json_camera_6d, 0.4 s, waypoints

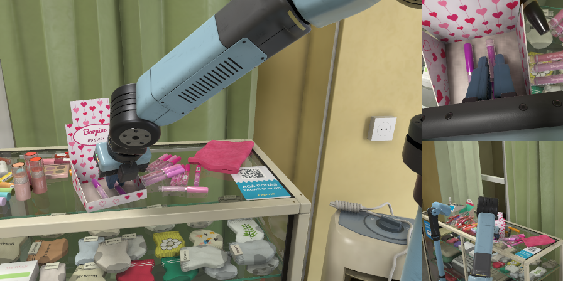R -203 83 733, -36 54 76, 85 -15 51, 11. Camera 1324, 3 -95 -33
{"arm": {"position": [-0.203, 0.083, 0.733], "rotation": [-0.395, -0.825, 0.406, 0.846, -0.154, 0.510], "gripper": 0.011}}

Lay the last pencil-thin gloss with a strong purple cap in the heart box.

{"arm": {"position": [-0.202, 0.083, 0.734], "rotation": [-0.394, -0.825, 0.405, 0.847, -0.154, 0.509], "gripper": 0.023}}
